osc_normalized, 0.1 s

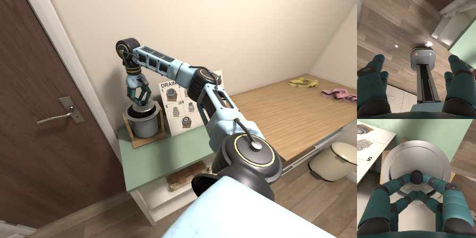R 542 -394 226, -2 1 -100, 21 98 1, 16, tips 19 -16 131, 19 17 131, -19 6 128, -19 -5 128. L 462 115 331, 0 0 -100, 0 -100 0, 112, tips 19 66 131, 19 -66 131, -19 -66 131, -19 66 131. Base. Head -56 41. Camera 102 -71 568, 42 -62 -66, -82 -57 0

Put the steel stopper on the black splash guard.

[0.026, -0.003, -0.044, 0.000, 0.000, 0.000, 0.98, 0.000, 0.000, 0.000, 0.000, 0.000, 0.000, 0.000, 0.000, 0.000, 0.000, 0.000, 0.000, 0.000, 0.000, 0.000, 0.000, 0.000, 0.000, -1.00, 0.000, 0.000, 0.000, 0.000, 0.000, 0.000, 0.000, 0.000, 0.000, 0.000, 0.000, 0.000, 0.000, 0.000, 0.000, 0.000, 0.000]
